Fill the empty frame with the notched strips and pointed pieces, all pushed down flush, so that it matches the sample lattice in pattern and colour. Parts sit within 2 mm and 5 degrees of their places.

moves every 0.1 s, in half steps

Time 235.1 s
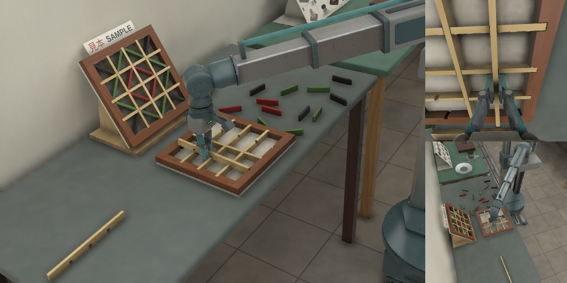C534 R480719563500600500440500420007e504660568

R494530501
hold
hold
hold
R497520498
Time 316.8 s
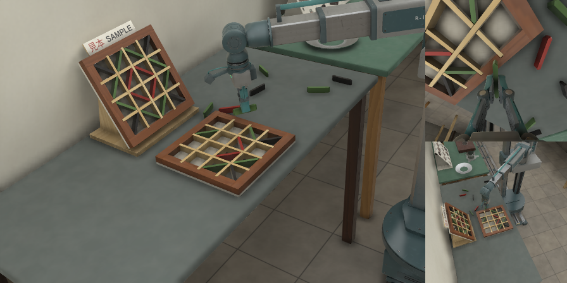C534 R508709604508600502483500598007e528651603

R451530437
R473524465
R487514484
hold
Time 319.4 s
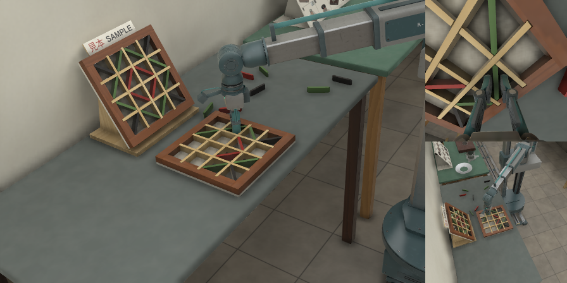C534 R501721596500600500486500599016e526661597

R506446512500498500508
R514438536500492500500
R523446572500484500500
R530460605500476500500
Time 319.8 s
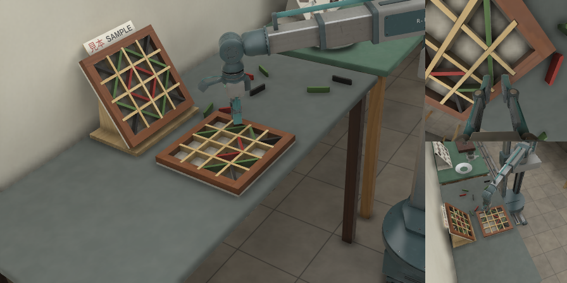C534 R503712600500600500483500599023e528653601

R537476627500468500500
R539488638500462500500
R542496643500458500500
R545498647500456500500
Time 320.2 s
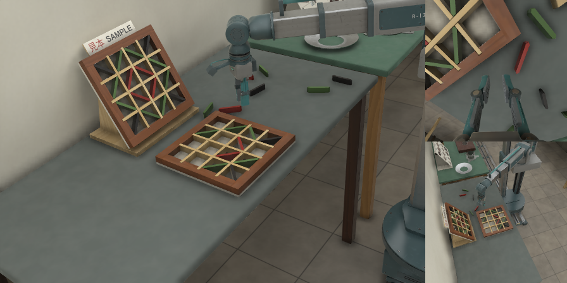C534 R509709621500600499464501593024e534650619

R545500650500456500500
R547502651502458501500
R544508642503464499500
R540516625503470499500
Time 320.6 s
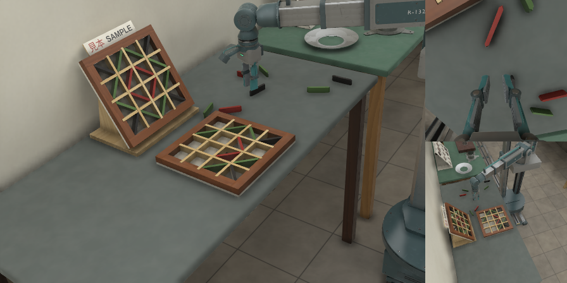C534 R517710646500600499443501582024e541651640

R530524598501476498500
R520530570500484500500
R511526544500490500500
R506518523
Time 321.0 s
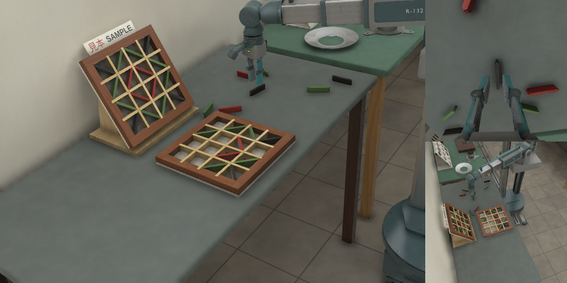C534 R521714659500600499434501575024e544654651

hold
hold
hold
R503516499
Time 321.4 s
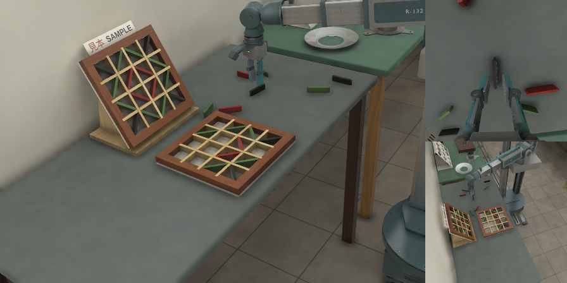C534 R521715660500600499434501575024e545655652

R506534499
R506546499
R504546498
R501532498
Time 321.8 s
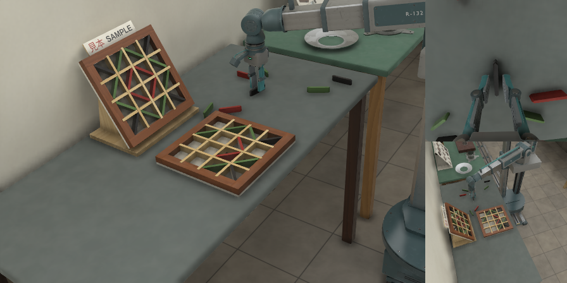C534 R522722660500600499434501575024e545660652

hold
R500506500
R500502500502500501476
hold
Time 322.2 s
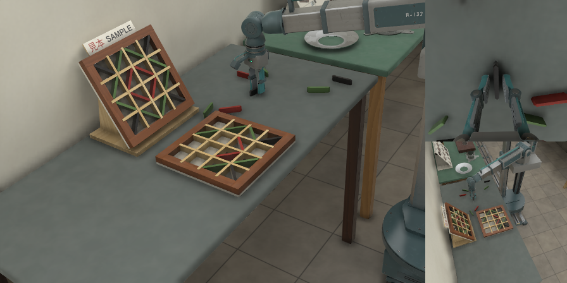C534 R522723660500600500434500575023e545662652

hold
hold
hold
hold
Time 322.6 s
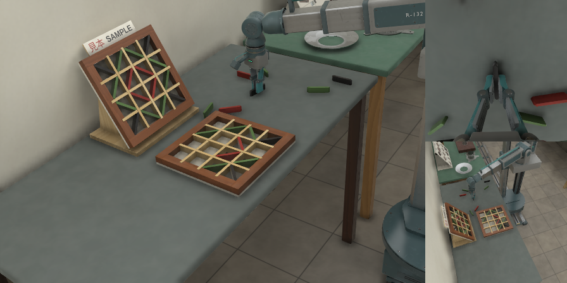C534 R522723660500600500434500575007e545662652

hold
hold
R499476502
R497452498
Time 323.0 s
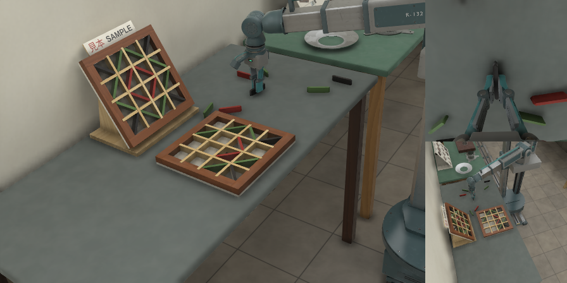C534 R522721660500600500434500575007e545662652

R484424477500502500500
R469414450501506498500
R447434415501512498500
R428460390501516496500
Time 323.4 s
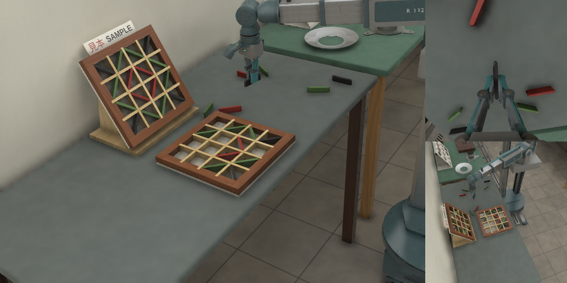C534 R516709652500600501437500577007e542651646

R417486370501520496500
R413498365501524496500
R412498367501526498500
R413496372501528498500
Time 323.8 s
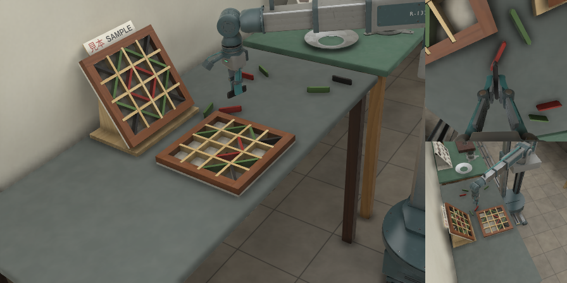C534 R502708630503600502448500585007e527650628

R411498371501528498500
R410504370502528497500
R409504364501528496500
R407500363501528496500
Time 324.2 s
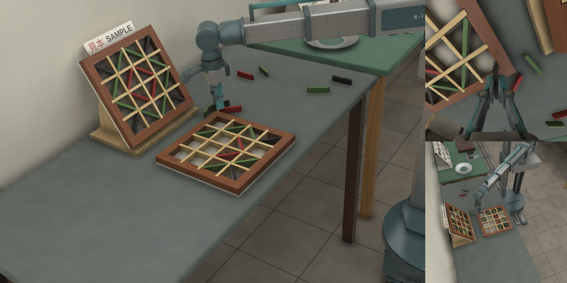C534 R487708609505600502462500592007e512650610

R409500364499528497500
R411502368499528497500
R414504368499526497500
R416506367499524497500
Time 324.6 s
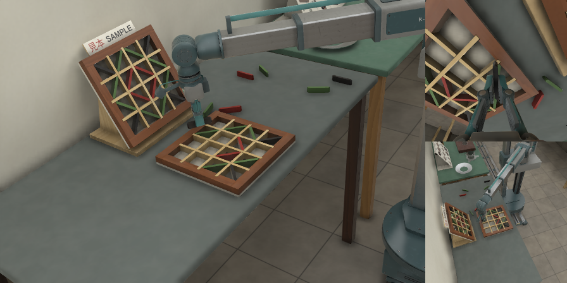C534 R473709588507600502476500597007e496650591

R422510374501520498500
R432518388501516498500
R447526415
R463530441498508499500
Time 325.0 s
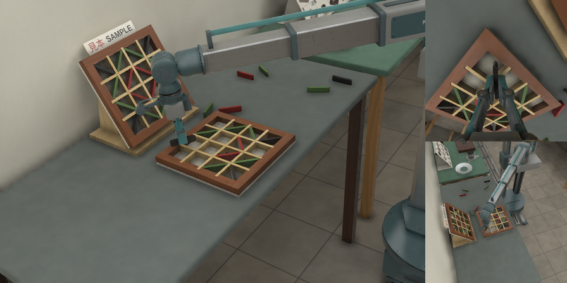C534 R462712570508600502485499599007e483652574

R481524468
hold
hold
hold
hold
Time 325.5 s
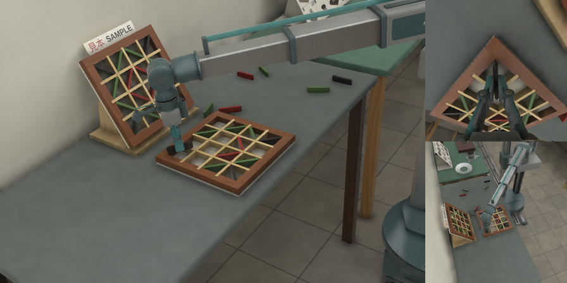C534 R461714567509600501486500599007e480655571

R502508501
R503514502
R500516500
R497512498
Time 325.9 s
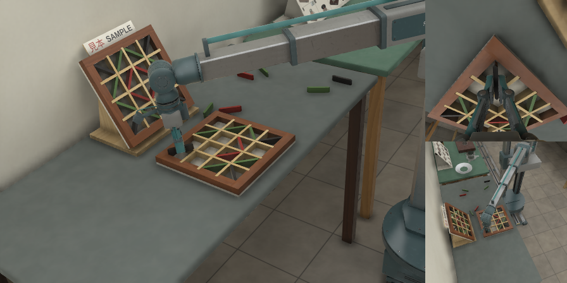C534 R461716568509600501486500599007e481657571

R497510498500500507500
R498510499498500513500
R500518500499498516500
R502524501498498513500
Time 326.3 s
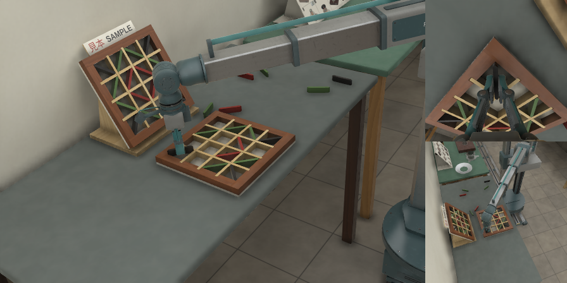C534 R461718568502600500486500599007e483658571

R502528501
R500528500
hold
R500510500
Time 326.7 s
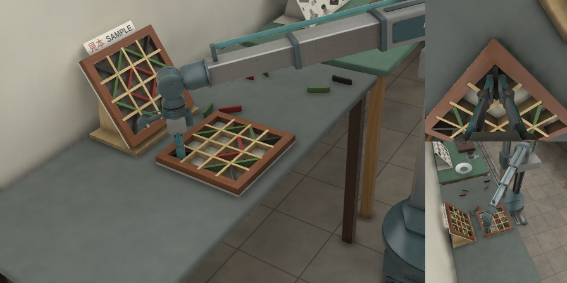C534 R461721568500600500486500599007e485661572

hold
hold
R500508500500500500514
R500508500500500500509
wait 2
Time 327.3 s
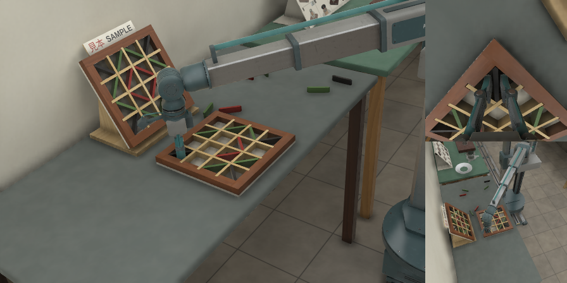C534 R461722568500600500486500599016e485662572

hold
R500498500
R500486500
R499462502
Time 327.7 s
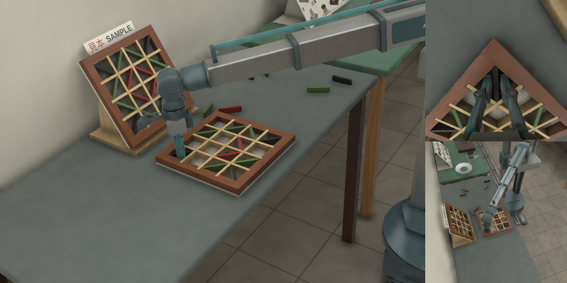C534 R461722568500600500486500599016e485662572

R507442515500500500508
R521434536
R540444569500502500500
R559460598
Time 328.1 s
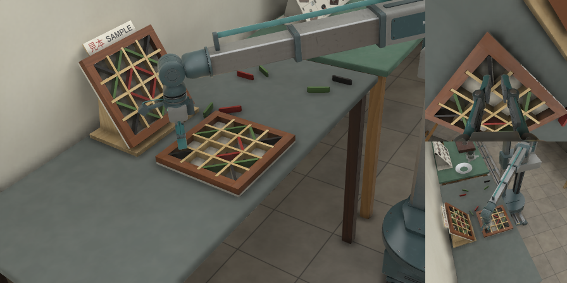C534 R463712572500600500486500599023e488653576

R573480620
R584494633500502500500
R587500638
R589500639500504500500
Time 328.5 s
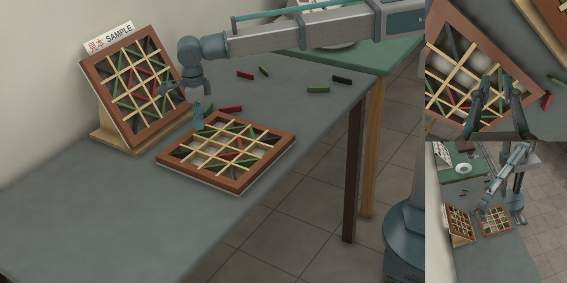C534 R476710593500600500487500599024e501651594

R586500639
R582504641
R577508635501502498500
R568514624
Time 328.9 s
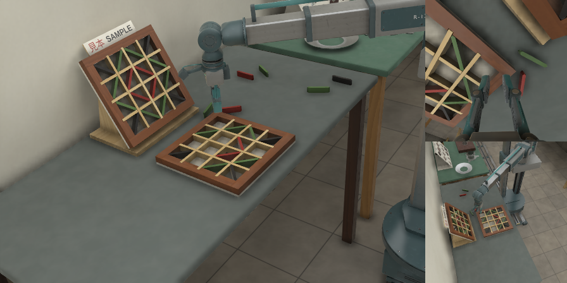C534 R489710615499600499488500599024e515651614

R557520600
R541526574
R528526548
hold
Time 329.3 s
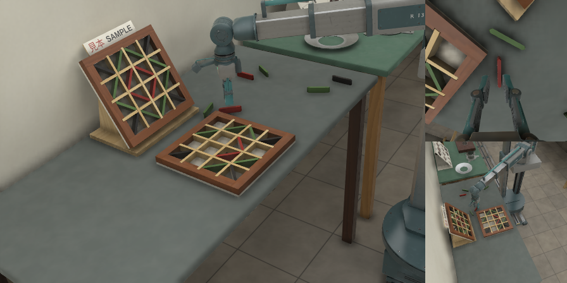C534 R497714629500600500489500599024e522654626

hold
hold
hold
R498516499500502500500
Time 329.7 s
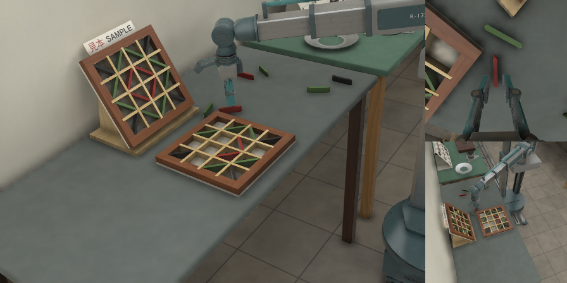C534 R498715630500600500489500599024e523655627

R497530498
R497542498
R498542496
R499530497
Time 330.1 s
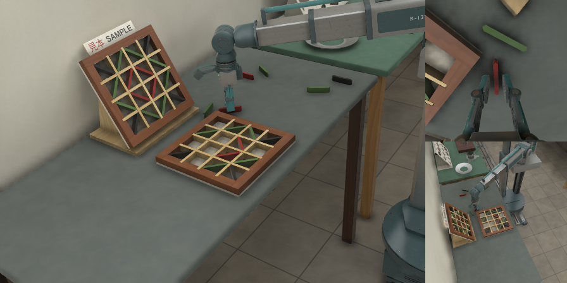C534 R498721630500600500490500599024e522660627

hold
hold
R500502500500500500476
hold
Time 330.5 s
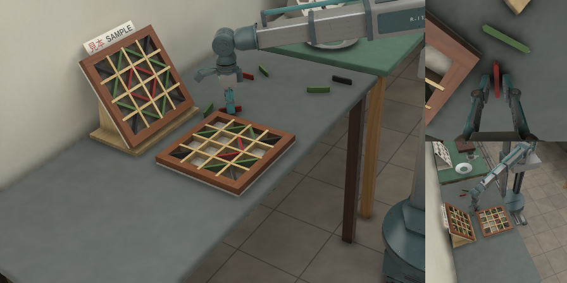C534 R498722630500600500490500599021e522662626

hold
hold
hold
hold
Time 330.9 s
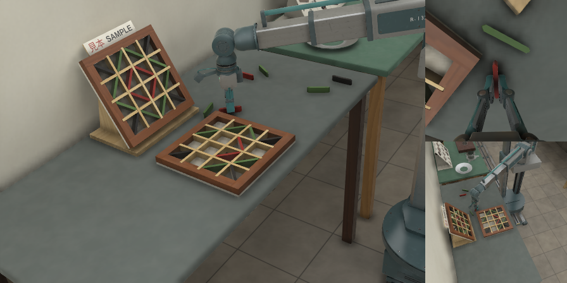C534 R498723630500600500490500599007e522662626

hold
hold
R498472499
R497446493
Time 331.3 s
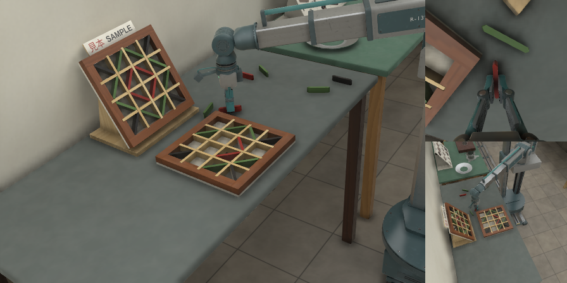C534 R497721630500600500490500599007e522661626

R496422471
R493420439499500497500
R489438400502498494500
R483462369501496491500
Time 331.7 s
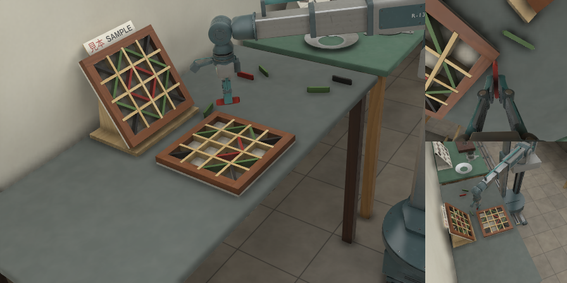C534 R496709620502600500489500599007e521651620

R479484350501496491500
R478498344500496490500
R481508354501496491500
R487518370500498493500
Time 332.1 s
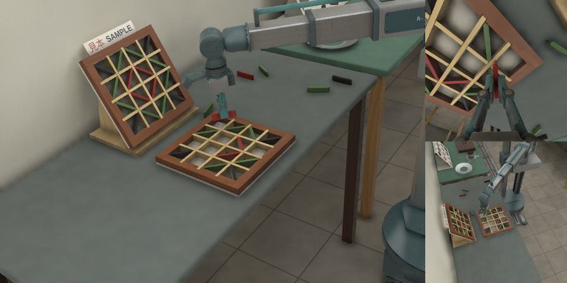C534 R493708595507600502487499599007e515650598

R491528397499498494500
R495532426
R496526456
hold
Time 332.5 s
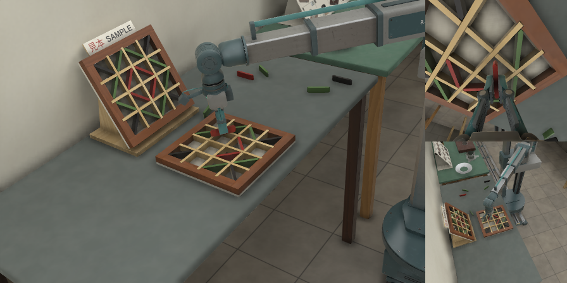C534 R492713583509600501486500599007e512654586

R500504493500500500500
hold
R500500500
hold
R499504502
R499512502
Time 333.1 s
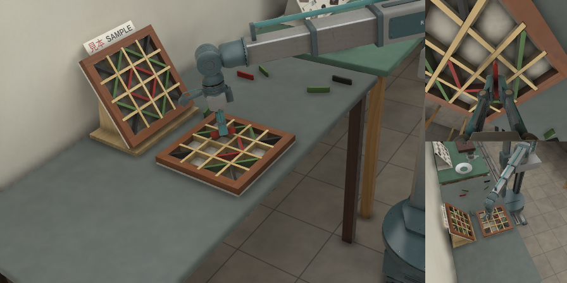C534 R492713583509600501486500599007e512654585

R496516502
R493514500
R493510500499500504500
R498508499498500511500
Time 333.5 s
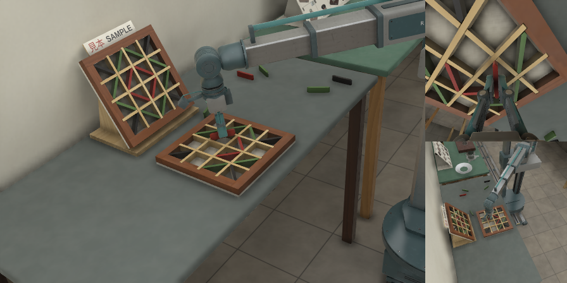C534 R491715583509600501487500599007e511656585

R501516498497500515500
R501524498497500515500
R503532499
R501536498499498504500
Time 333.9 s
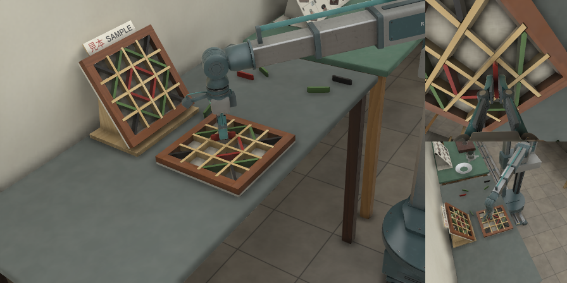C534 R492718583501600500487500599007e516658586

R500522500
R500512500
R500506500500500500500
hold
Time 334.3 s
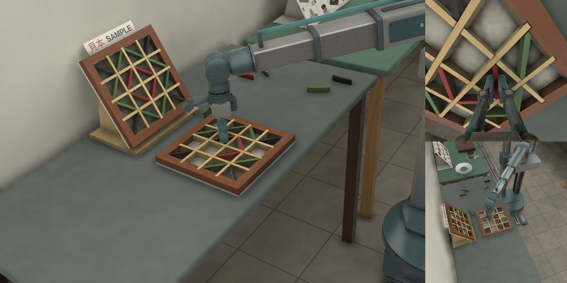C534 R492721583500600500486500599007e516660586

hold
R500504500500500500514
R500504500500500500509
hold
hold
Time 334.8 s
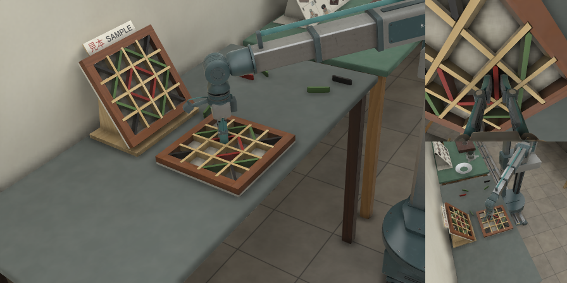C534 R492721583500600500486500599016e516661586

R500494500
R500476500
R503454502500500500508
R524438521500502500500
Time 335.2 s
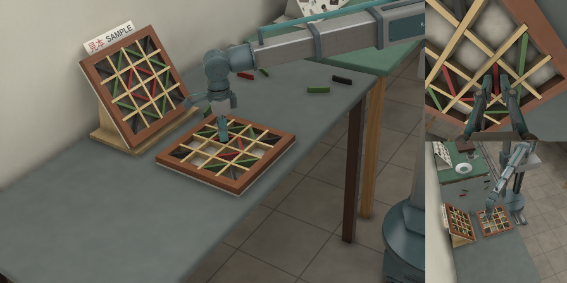C534 R492717583500600500486500599017e516658586

R550438544500504500500
R581454573501508498500
R607472591501510496500
R626486603501512496500
